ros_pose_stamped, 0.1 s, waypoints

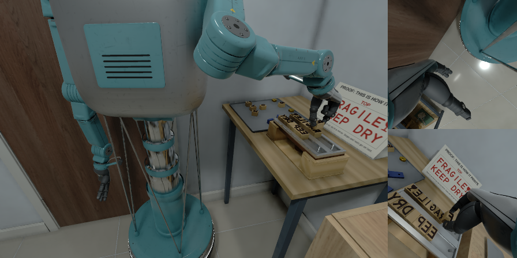R -53 -552 938, 0 1 -100, 35 -94 -1, 13, tips 15 27 124, 15 65 125, 7 45 63. L -74 279 542, -82 -3 -57, -54 -29 79, 96, tips 15 12 123, 21 -106 124, 4 -106 125. Base. Camera -648 -204 1268, 85 8 -52, 8 -100 -3
right_pose: {position: {x: -0.0525, y: -0.5521, z: 0.9376}, orientation: {x: -0.984, y: -0.179, z: 0.000, w: 0.003}}
right_gripper: {position: 0.0126}
right_thumb: {thumb_x: 0.0148, thumb_y: 0.0271, thumb_z: 0.1240}
right_index: {index_x: 0.0150, index_y: 0.0646, index_z: 0.1252}
right_middle: {middle_x: 0.0070, middle_y: 0.0448, middle_z: 0.0628}
left_pose: {position: {x: -0.0740, y: 0.2788, z: 0.5416}, orientation: {x: 0.716, y: -0.522, z: -0.364, w: 0.285}}
left_gripper: {position: 0.0960}
left_thumb: {thumb_x: 0.0152, thumb_y: 0.0120, thumb_z: 0.1231}
left_index: {index_x: 0.0212, index_y: -0.1057, index_z: 0.1242}
left_middle: {middle_x: 0.0041, middle_y: -0.1062, middle_z: 0.1253}
base: {forward: 0.0000, left: 0.0000, turn_left: 0.000}

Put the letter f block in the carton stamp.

right_pose: {position: {x: -0.0720, y: -0.5647, z: 0.9280}, orientation: {x: -0.988, y: -0.152, z: 0.002, w: 0.004}}
right_gripper: {position: 0.0000}
right_thumb: {thumb_x: 0.0158, thumb_y: 0.0408, thumb_z: 0.1204}
right_index: {index_x: 0.0168, index_y: 0.0525, index_z: 0.1217}
right_middle: {middle_x: 0.0069, middle_y: 0.0449, middle_z: 0.0627}
left_pose: {position: {x: -0.0733, y: 0.2785, z: 0.5415}, orientation: {x: 0.717, y: -0.523, z: -0.363, w: 0.284}}
base: {forward: 0.0005, left: -0.0003, turn_left: 0.001}
